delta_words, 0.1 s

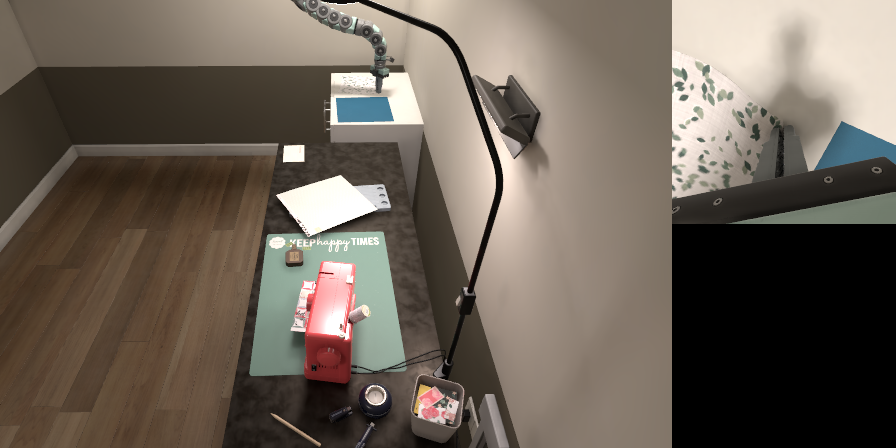R 250 1135 2542, 0 100 0, 63 0 -77, 5. Base. Camera 1148, 0 65 76, 100 0 0

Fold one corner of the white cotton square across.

R left 2 down 3 tipaway 0 open 1 B500500500
